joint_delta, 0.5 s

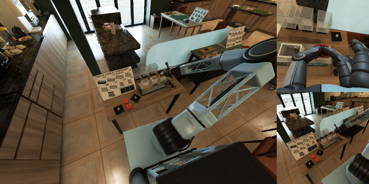R joints 80 52 55 121 28 -13 -1, 697 -331 219, 72 -1 -70, 12 -98 13, 0, tips 0 -13 175, 30 95 176, 0 7 177, -30 95 177. Torso joints 555. Base. Camera 11 181 938, 57 -18 -80, -30 -96 0

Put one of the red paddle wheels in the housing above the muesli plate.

R511534511504472469494500t500522489i500500500m500471483r500501499 B500500500
